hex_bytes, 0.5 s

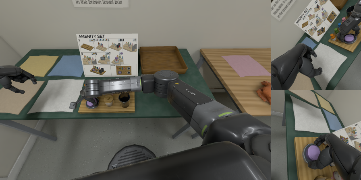R -268 544 323, 0 100 1, -79 0 61, 69, tips 15 4 124, 24 89 126, 6 88 125, -10 41 66, -21 39 59. L -494 372 298, 0 100 0, -38 0 -92, 27, tips 15 -18 124, 16 -76 125, 6 -43 74, -10 -40 66, -21 -39 60. Base. Head -12 52. Camera 594, 1 80 60, 100 -1 0

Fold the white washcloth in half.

7F681D4E97FF7FE81F47C800800800800800800800800800800800800800800800800800800800800800B8A800800800800800800800800800800800800800800800800800800800800
